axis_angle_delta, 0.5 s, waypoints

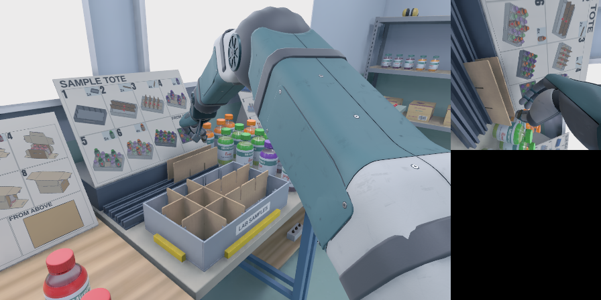R 157 -804 115, -40 -48 -78, 71 -70 7, 12, tips 15 33 124, 22 60 125, 4 61 125. Base. Camera 207 35 412, -15 -92 -37, -99 15 3

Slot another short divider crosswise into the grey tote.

position: 0.8 -0.1 -6.4; rotation: -0.14 0.01 0.99 0.4; gripper: 1.2; thumb: 0.0 0.0 0.0; middle: 0.0 0.0 0.0
base: 0.0 0.0 0.0
